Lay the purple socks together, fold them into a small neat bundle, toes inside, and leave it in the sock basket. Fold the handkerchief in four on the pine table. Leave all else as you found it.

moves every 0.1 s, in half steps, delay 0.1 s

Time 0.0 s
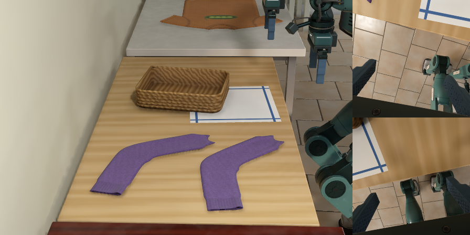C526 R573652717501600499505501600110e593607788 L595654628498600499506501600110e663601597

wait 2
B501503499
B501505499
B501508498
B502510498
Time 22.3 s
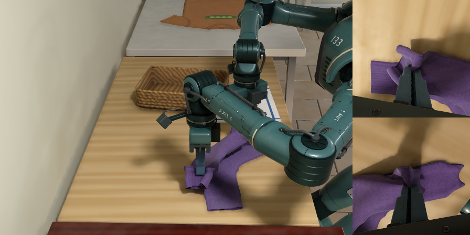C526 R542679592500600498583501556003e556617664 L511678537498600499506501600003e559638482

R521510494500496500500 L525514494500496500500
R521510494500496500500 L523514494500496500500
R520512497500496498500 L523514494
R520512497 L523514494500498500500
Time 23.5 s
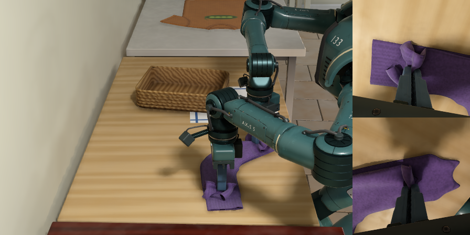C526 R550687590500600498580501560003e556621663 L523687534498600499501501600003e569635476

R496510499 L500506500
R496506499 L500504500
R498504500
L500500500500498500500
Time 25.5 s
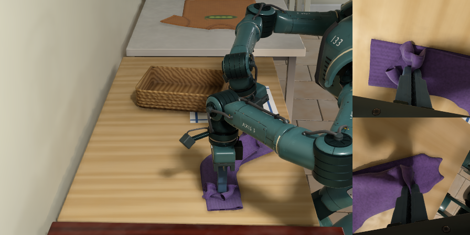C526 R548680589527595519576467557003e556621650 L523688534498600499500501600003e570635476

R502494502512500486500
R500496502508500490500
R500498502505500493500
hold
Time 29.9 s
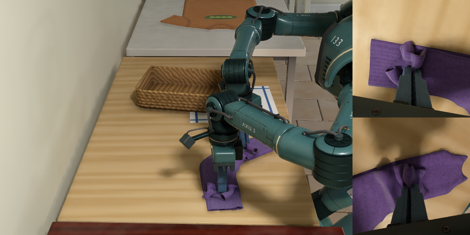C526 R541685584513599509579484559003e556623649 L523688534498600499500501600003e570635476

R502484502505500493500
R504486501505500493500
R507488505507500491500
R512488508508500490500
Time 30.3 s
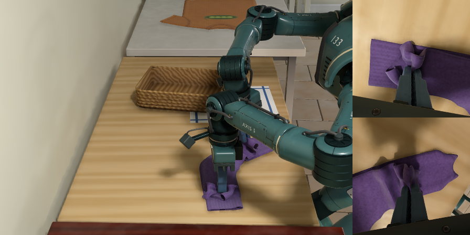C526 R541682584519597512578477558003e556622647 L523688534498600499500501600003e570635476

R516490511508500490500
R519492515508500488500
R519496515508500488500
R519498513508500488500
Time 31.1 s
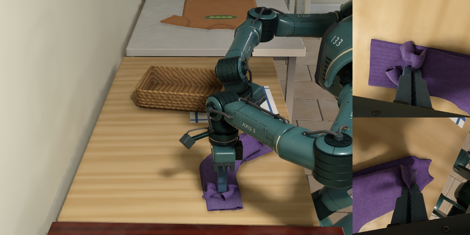C526 R549679590534591524573458554003e556623646 L523688534498600499500501600003e570635476

R509502507
R505500505502500498500
R502500502502500498500
hold
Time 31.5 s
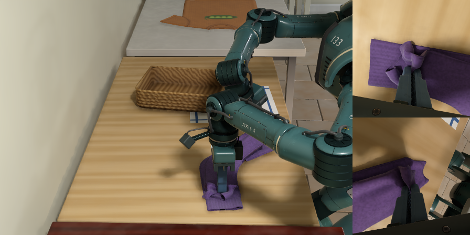C526 R551680591537589526571455553003e556624646 L523688534498600499500501600003e570635476

hold
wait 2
R500502500
R500504500
R498508500500500502500
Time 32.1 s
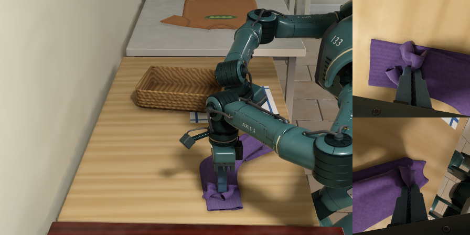C526 R550680591538589526571454553003e556624645 L523688534498600499500501600003e570635476

R496512499
R495516497498500502500
R497516496498500502500
R498516498499500504500
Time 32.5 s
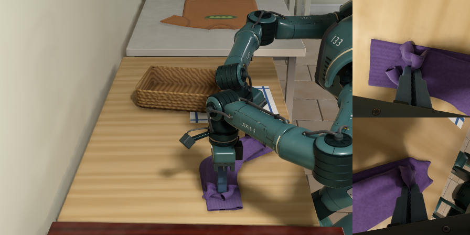C526 R550683591536590526572456554003e556625645 L523688534498600499500501600003e570635476

R495514497497500505500
R493514495493500509500
R493514495490500512500
R491512495488500514500
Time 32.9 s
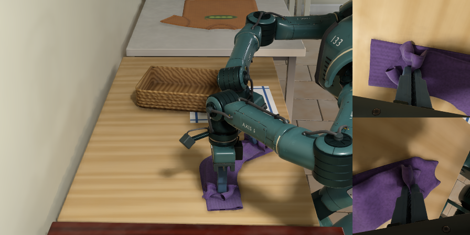C526 R549686590531592522574462555003e556626646 L523688534498600499500501600003e570635476

R491508495488500514500e497490519
R495508495487500517500e498486523
R497508496485500521500
R496508499484500523500
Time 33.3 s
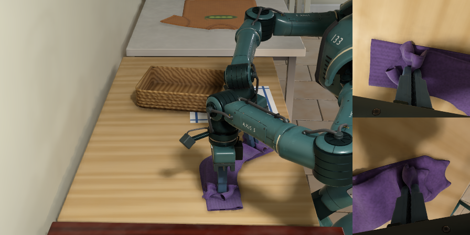C526 R547689589520597513578476558003e555624651 L523689534498600499500501600003e570634476

R496506499484500523500
R500504500485500519500
R502504500487500517500
R500502500492500512500
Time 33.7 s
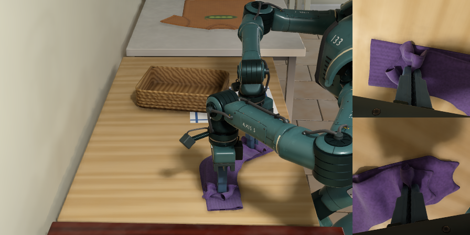C526 R547690589504600502580496560003e555622659 L523688534498600499500501600003e570635476

R500502500495500507500
hold
hold
hold
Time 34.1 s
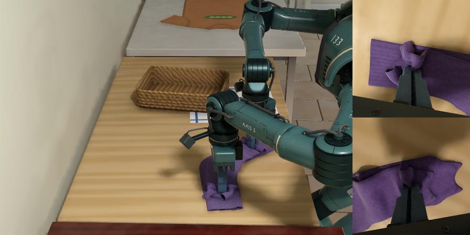C526 R547690589500600498580501560003e556621661 L523688534498600499500501600003e570635476

hold
L500502500
R500502500
L500502500
L500502500
L500504500
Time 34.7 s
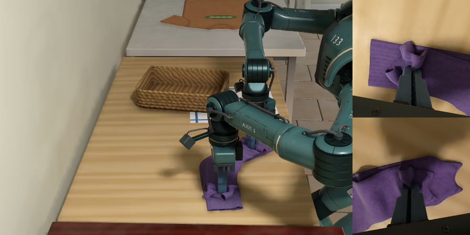C526 R547690589500600499580501560003e555621661 L523689534498600499500501600003e570635476

hold
R500502500 L500502500
R500502502500500500514 L500502498500500500515
R503502504500500500507 L499500496500500500507
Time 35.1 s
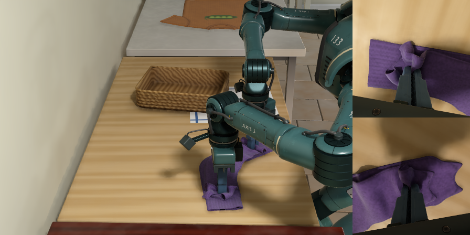C526 R547690589500600499580501560003e555621661 L523689534498600499500501600006e570635476

R505502503500500500508 L501500494500500500504
R507500503 L501498496
R507498505500500500507 L501496496
R505500505 L499496494500500500504
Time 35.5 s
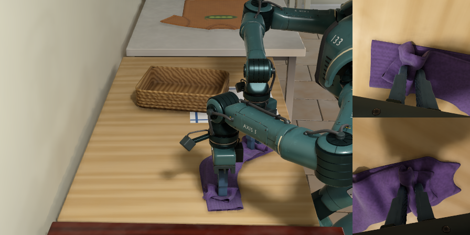C526 R548690590500600499580501560018e556621662 L523689533498600499500501600014e570634476

R505502503500500500505 L499498494500500500509
R507504503 L499498494
R507502505500500500504 L501500494500500500505
R507502505
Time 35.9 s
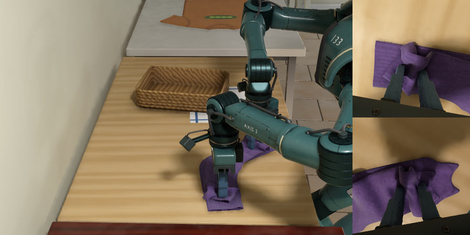C526 R549691591500600499580501560027e556621663 L523689532498600499500501600027e571634476

R505502503500500500505 L501502496500500500504
R505502503 L499502494
R505500505500500500505 L499504494500500500505
R505502505 L499504496
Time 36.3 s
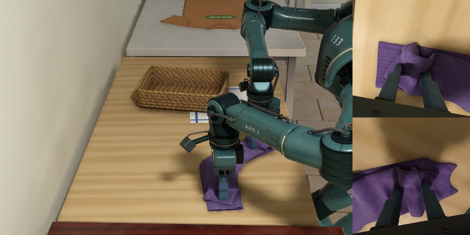C526 R551691591500600498580501560036e556621664 L523689531498600499500501600036e572633475

R505502505500500500504 L501502496500500500504
R507502505 L501502494
R507502503500500500505 L499502494500500500505
R507502503 L499502494
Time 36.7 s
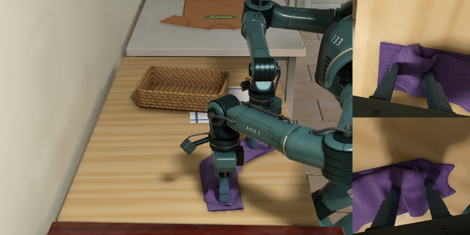C526 R552691593499600498580501560045e556621665 L523690530498600499500501600045e573633475

R505500503
hold
L500500498
R500502500
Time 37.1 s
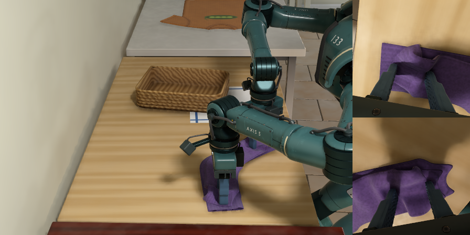C526 R553691593499600498580501560046e556621666 L523690529498600500500500600046e573632474

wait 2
R500500500 L500500500
R500498500 L500498500
R500494500 L500494500
R500490500 L500490500
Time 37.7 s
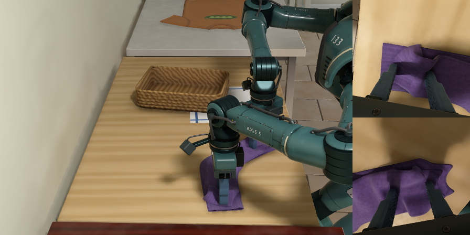C526 R553691593500600498580501560046e556621666 L523689529498600499500501600046e574632474

R500484500 L500486500
R500478500 L500480500500502500500
R500472500 L500476500
R500466500 L500472500
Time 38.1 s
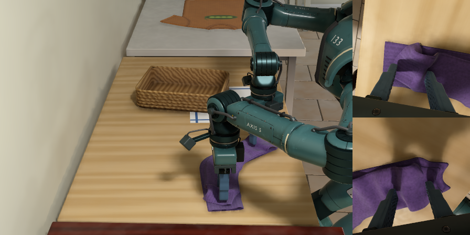C526 R553687593500600498580501560046e556619666 L523686529498600499501501600046e574632474

R500462502500496500500 L500468502
R501460504502492498500 L500466500498502498500
R499456518500488498500 L502464502498510498500
R500450535500484500500 L507464505500516500500
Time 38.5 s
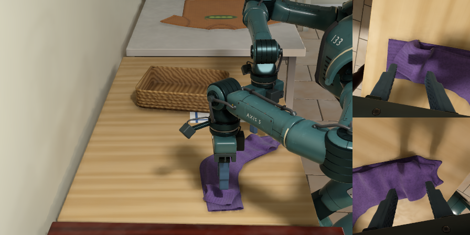C526 R553678594500600499578500563046e557615667 L523679529498600499503501600046e573631475

R501448555500480500500 L512460512500520500500
R500448567500480500500 L517460517500522500500
R499452577500480500500 L522460523500522500500
R500456581502480500500 L527460526500520500500
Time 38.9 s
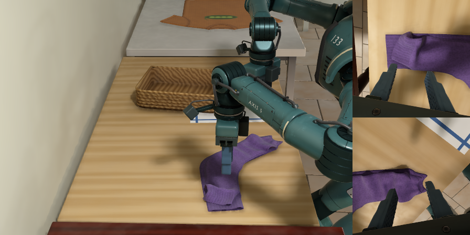C526 R552667607500600498568501574046e560610678 L526670532498600499518501598046e572631475

R498464582502480500500 L529460527500520500500
R495474576500480500500 L529464529500522498500
R496482572500482498500 L529468529500522498500
R496486572502484498500 L529474529500522500500
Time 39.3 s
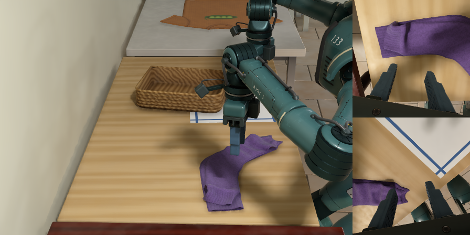C526 R552659624500600498556502583046e568609695 L532661538498600499534501594046e568632477

R496488572502484500500 L527476528500524500500
R498488571500484500500 L526478530500526498500
R496490572500484500500 L526480532500526498500
R496492572502484500500 L528480534500526500500e469490520
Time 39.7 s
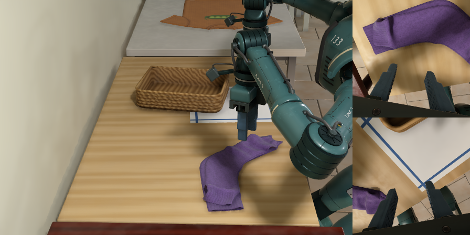C526 R551657640501600498545501589046e576611707 L538656544498600500551501586046e562633480

R497494574502484500500e548506544 L528482534500526500500e473482519
R497494574500484500500 L529484536500524500500e469482520
R498494567500486500500 L526488534502522498500e473484521
R496496560502488500500 L524492530502520498500
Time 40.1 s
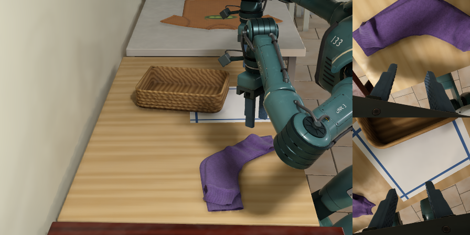C526 R550655656501600498534501594046e586614717 L544652552497600500566502575046e555630485

R496498547502490500500 L520496523500516500500
R498500537500492500500 L515498518500512500500
R498500525 L510498512500508500500e500478502
R498500514500498500500 L505498507500506500500e505474495
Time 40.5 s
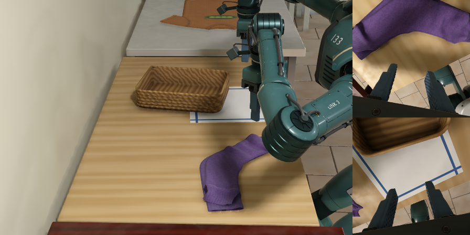C526 R549655665501600498527501596046e593615722 L548651557498600500574501567046e550628489

R499500506 Le504488497
L500500502
hold
hold
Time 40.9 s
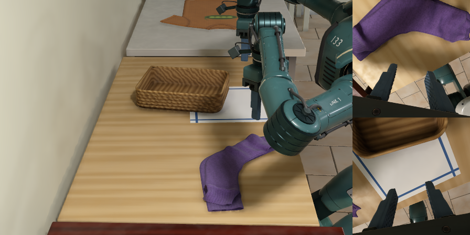C526 R549655667501600499526501597046e594616723 L548651558498600500575501566046e551625489

R500500500 L501502504
L502504512
L506510523500502500500
L510514533e478488524
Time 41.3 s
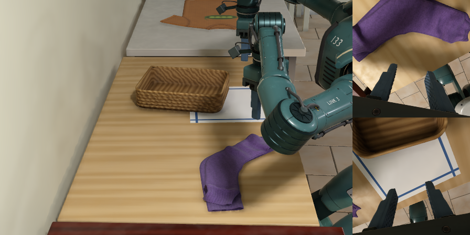C526 R549655667501600499526501596046e594616723 L548652559498600500576501566046e549625490

L514518546502504500500e471484533
L516522556502504500500e461490545
L516528558500504500500
L516528556500506500500
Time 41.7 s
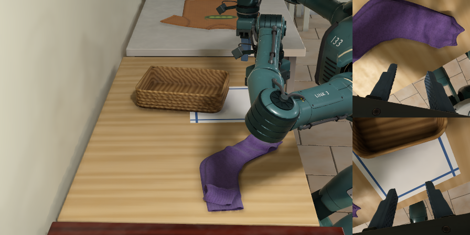C526 R549655667501600499526501596046e594616723 L551656570498600501577501563046e543623498

L515530552502506500500
L514530546502504500500
L513530542502504500500
L510532537500504500500
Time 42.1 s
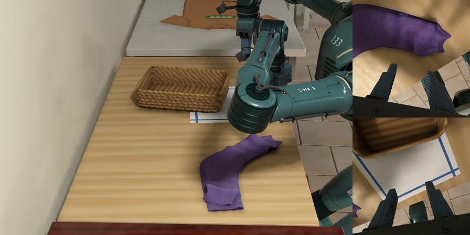C526 R549655667501600499526501596046e594616723 L555663581498600501580501560046e534624510

L508534533500504500500
L505534530500502502503
L505534528
L506536525498500502494
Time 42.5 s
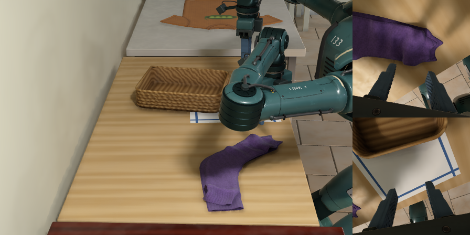C526 R549655667501600499526501596046e594616723 L556670588497600501581502559049e530627519

L506538521
L505538519498500502500
L503538518
L502536514500500502500
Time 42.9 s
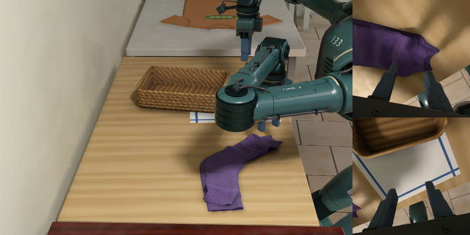C526 R549655667501600499526501596046e594616723 L557679593496600499581504559043e528632526

L501530508
L501524504500500502500
L500516502500500502503
L500508502
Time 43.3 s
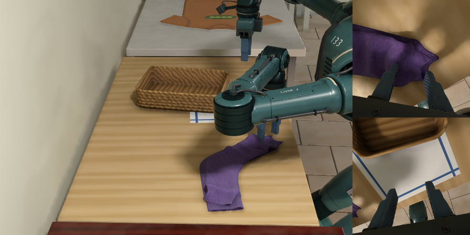C526 R549655667501600499526501596046e594616723 L557685594495600499581505559044e527636528

L500504502500500500496
L500502500
hold
hold
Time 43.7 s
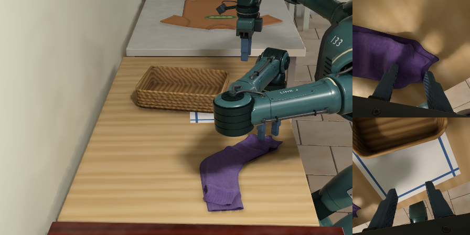C526 R549655667501600499526501596046e594616723 L557686595495600499581505559042e527636529

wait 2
L500502500
L500510500
L500516500
L500518500
L500514500
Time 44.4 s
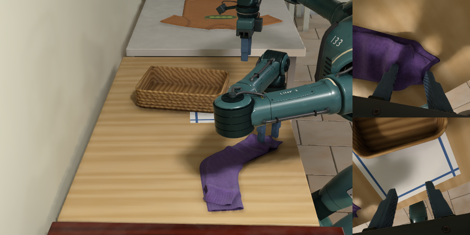C526 R549655667501600499526501596046e594616723 L558688595495600499581505559042e527637529

L500508500
L500506500
L500506500
L500506500
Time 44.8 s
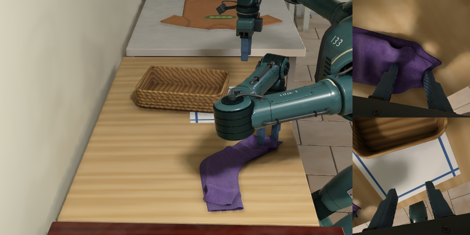C526 R549655667501600499526501596046e594616723 L557690595495600499581505559042e528639529

hold
L500504500
hold
hold
L500506500
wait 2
L500504500500500498494
L498504498
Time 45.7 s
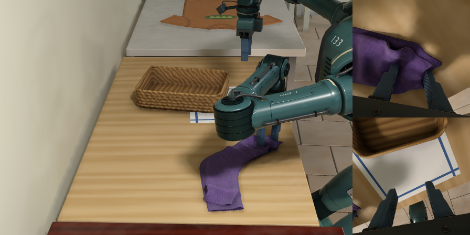C526 R549655667501600499526501596046e594616723 L557691595494600499581505559042e528639529

L497504496500500500493
L497504496
L497504496500500498496
L495504497
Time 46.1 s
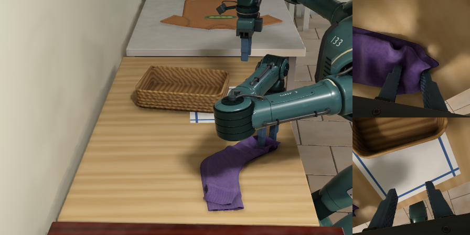C526 R549655667501600499526501596046e594616723 L557690594494600499581506559032e528639528

L497504496502500500496
L495504497
L497506496500500498496
L495504497
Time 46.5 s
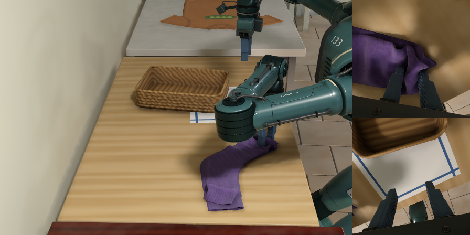C526 R549655667501600499526501596046e594616723 L556690594494600499581505559024e528639527

L495504497500500498495
L495506495
L497504496500500500496
L495504497
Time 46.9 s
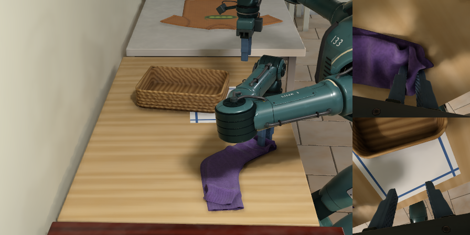C526 R549655667501600499526501596046e594616723 L555690593495600499581505559015e528639526

L497504496500500500497
L495504497
L495506497500500500497
hold
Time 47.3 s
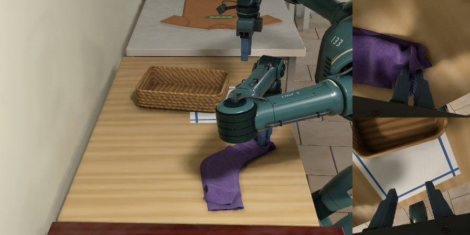C526 R549655667501600499526501596046e594616723 L554690592494600499581505559009e529638525

L500504498
hold
hold
L500506498500500498490
hold
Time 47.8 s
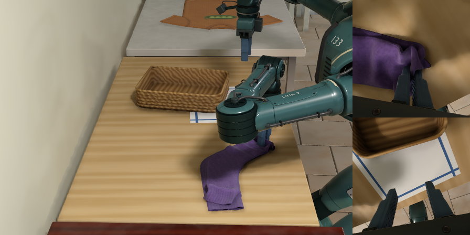C526 R549655667501600499526501596046e594616723 L554690592494600499581506559005e529638524

L500504498
L500504498500500500500
hold
L500506498
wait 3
L500500498
L500500498502500498500
L498496498
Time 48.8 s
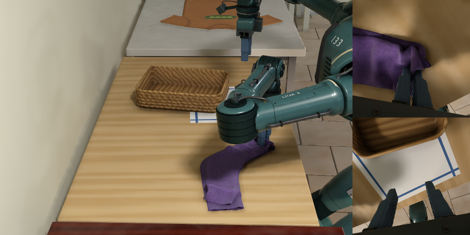C526 R549655667501600499526501596046e594616723 L554690592495600499581505559005e529638524

L497490496503498495500
L497482496505498493500
L495476495505498493500
L493476493505498493500
